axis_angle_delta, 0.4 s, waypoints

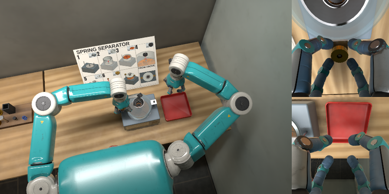R 384 -341 219, 0 0 -100, -71 -71 0, 37, tips 0 -25 123, 25 0 123, 0 25 123, -25 0 123. L 359 -80 165, -1 1 -100, -74 -67 0, 35, tips 0 24 123, 24 0 123, 0 -25 123, -24 0 123. Base. Camera -77 -110 1246, 39 -8 -92, -21 -98 -1

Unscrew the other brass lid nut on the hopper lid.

right position: 0.0 0.0 0.1; gripper: 3.7; index: 0.0 0.0 0.0; middle: 0.0 -0.1 -0.1; ring: 0.0 0.0 0.0
left position: 0.0 0.1 0.0; rotation: 0.00 0.00 -1.00 47.1; gripper: 3.4; thumb: 0.0 -0.1 0.0; index: 0.0 0.0 0.0; middle: 0.0 0.0 0.0; ring: 0.0 0.0 0.0
base: 0.1 0.0 0.0
